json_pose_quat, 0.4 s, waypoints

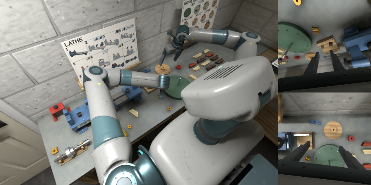R 577 -411 203, 21 1 -98, -16 -99 -4, 116. L 498 -240 137, 50 -31 -81, 38 92 -12, 41. Base. Camera 49 220 926, 47 -34 -82, -57 -82 1
{"right": {"position": [0.577, -0.411, 0.203], "rotation": [0.012, -0.991, 0.083, -0.103], "gripper": 0.116}, "left": {"position": [0.498, -0.240, 0.137], "rotation": [0.287, 0.168, 0.936, -0.115], "gripper": 0.041}, "base": [0.000, 0.000, 0.000]}

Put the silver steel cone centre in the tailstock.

{"left": {"position": [0.522, -0.269, 0.093], "rotation": [0.334, 0.242, 0.907, -0.087]}}
